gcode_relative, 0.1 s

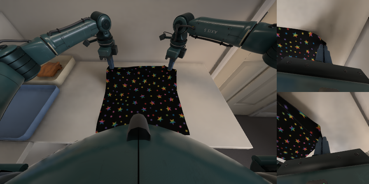R 561 -173 890, 0 0 -100, 83 -55 0, 2. L 569 146 892, 0 0 -100, 99 -12 0, 2. Base. Head 0 52. Camera 105 0 1248, 62 0 -78, 0 -100 0

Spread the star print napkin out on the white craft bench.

T1 G91 G1 X4.0 Y0.0 Z-5.0 A0.0 B0.0 C-1.0 S3.5
T2 G91 G1 X3.0 Y0.0 Z-6.0 A0.0 B0.0 C0.0 S4.4
